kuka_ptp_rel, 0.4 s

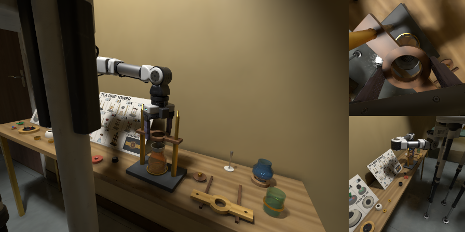R joints -41 96 90 144 86 85 24, 486 -150 182, 0 0 -100, 79 -61 0, 83. Torso joints 656. Base. Camera -72 -369 432, 92 26 -28, 29 -96 6

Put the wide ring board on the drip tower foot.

PTP_REL {A1 0.00, A2 0.13, A3 -0.33, A4 -0.03, A5 -0.36, A6 0.13, A7 0.04}
GRIP(95.9)
